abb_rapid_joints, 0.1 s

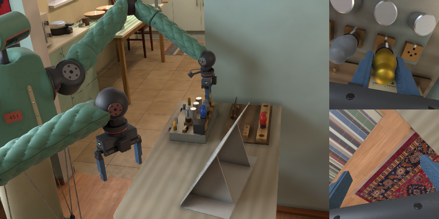R joints 89 17 -70 88 -92 110 -110, 797 68 330, 0 0 -100, 0 100 0, 110. L joints 39 125 -72 108 109 -57 19, 311 879 128, 1 1 -100, -60 80 1, 33. Torso joints 580. Base. Camera 1647 -378 972, -73 53 -44, 62 78 -8
T_ROB_R: MoveAbsJ [89.1,17.1,-69.7,88.1,-91.9,109.8,-109.5], vmax, fine, tool0;
T_ROB_R: g_MoveTo 110.0;
T_ROB_L: MoveAbsJ [39.1,124.9,-71.8,108.2,109.4,-57.2,19.4], vmax, fine, tool0;
T_ROB_L: g_MoveTo 33.4;
Set_torso [579.7];
Set_base [0.0,0.0,0.0];

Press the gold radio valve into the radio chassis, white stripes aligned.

T_ROB_L: MoveAbsJ [39.1,124.9,-71.7,108.2,109.3,-57.2,19.4], vmax, fine, tool0;
T_ROB_L: g_MoveTo 23.4;
Set_base [0.1,0.1,0.0];
